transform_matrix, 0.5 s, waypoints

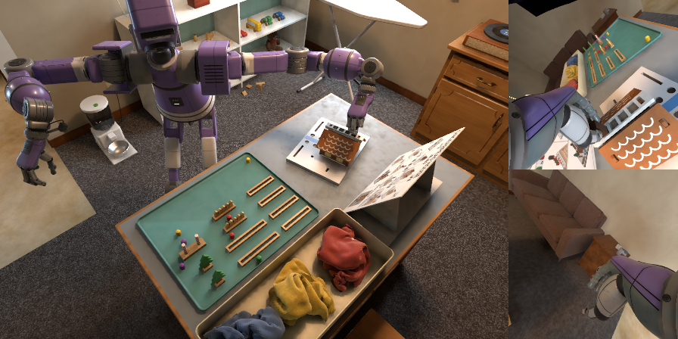R 458 -367 1002, 0 0 -100, 90 -43 0, 34, tips 15 22 125, 24 71 126, 6 71 125, -10 40 66. L 228 714 990, 10 20 -98, -81 59 4, 14, tips 15 -32 124, 24 -60 125, 6 -61 125, -10 -43 56. Base. Camera 1143 317 1816, -65 1 -76, 1 100 -1
right matrix: 0.427 0.904 0.000 0.458 0.904 -0.427 0.003 -0.367 0.003 -0.002 -1.000 1.002; gripper: 0.034; thumb: 0.015 0.022 0.125; index: 0.024 0.071 0.126; middle: 0.006 0.071 0.125; ring: -0.010 0.040 0.066
left matrix: -0.583 -0.806 0.100 0.228 -0.783 0.590 0.195 0.714 -0.216 0.036 -0.976 0.990; gripper: 0.014; thumb: 0.015 -0.032 0.124; index: 0.024 -0.060 0.125; middle: 0.006 -0.061 0.125; ring: -0.010 -0.043 0.056
base: 0.000 0.000 0.000

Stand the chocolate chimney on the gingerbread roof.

right matrix: 0.427 0.904 0.000 0.458 0.904 -0.427 0.003 -0.367 0.003 -0.002 -1.000 1.001
left matrix: -0.582 -0.807 0.103 0.228 -0.787 0.591 0.179 0.711 -0.205 0.023 -0.979 0.989; gripper: 0.000; thumb: 0.016 -0.042 0.121; index: 0.023 -0.055 0.123; middle: 0.006 -0.057 0.124; ring: -0.010 -0.042 0.057
